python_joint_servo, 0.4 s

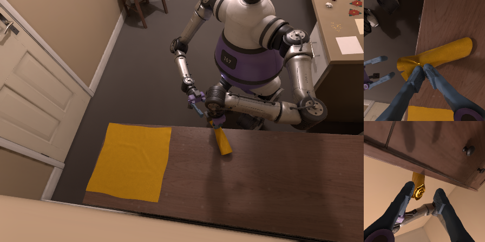R joints 42 18 -69 93 -66 15 96, 457 146 805, 19 98 -3, -95 18 -26, 40. L joints 86 49 -74 100 90 -103 33, 492 269 892, 0 0 -100, 31 95 0, 0. Torso joints 105. Camera 754 577 1688, -17 -47 -87, -79 60 -17
right.servo_j([0.726, 0.310, -1.206, 1.621, -1.151, 0.259, 1.671])
right.gripper.move(0.040)
left.servo_j([1.497, 0.862, -1.296, 1.750, 1.567, -1.796, 0.568])
left.gripper.move(0.000)
torso.move(0.105)

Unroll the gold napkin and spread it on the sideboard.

right.servo_j([0.879, 0.300, -1.444, 1.643, -1.089, -0.045, 1.951])
right.gripper.move(0.028)
